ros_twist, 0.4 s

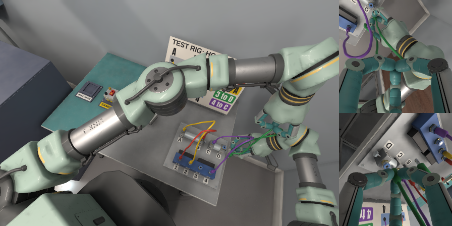R 581 -155 125, -25 38 -89, -50 73 46, 8, tips 0 -11 145, 11 6 146, -10 7 146. L 590 -158 359, 11 -32 -94, 99 -1 12, 1, tips 0 8 134, 8 -3 135, -8 -5 134. Base. Camera 223 -6 765, 41 25 -88, 65 -76 9

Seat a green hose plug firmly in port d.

right_twist: {linear: {x: 0.013, y: 0.051, z: -0.031}, angular: {x: -0.17, y: -0.18, z: 0.00}}
right_gripper: {position: 0.000}
right_thumb: {thumb_x: 0.000, thumb_y: 0.000, thumb_z: 0.000}
right_index: {index_x: 0.000, index_y: 0.000, index_z: 0.000}
right_middle: {middle_x: 0.000, middle_y: 0.000, middle_z: 0.000}
left_twist: {linear: {x: -0.016, y: 0.023, z: -0.047}, angular: {x: 0.00, y: 0.00, z: 0.00}}
left_gripper: {position: 0.000}
left_thumb: {thumb_x: 0.000, thumb_y: 0.000, thumb_z: 0.000}
left_index: {index_x: 0.000, index_y: 0.000, index_z: 0.000}
left_middle: {middle_x: 0.000, middle_y: 0.000, middle_z: 0.000}
cmd_vel: {linear: {x: 0.000, y: 0.000}, angular: {z: 0.000}}
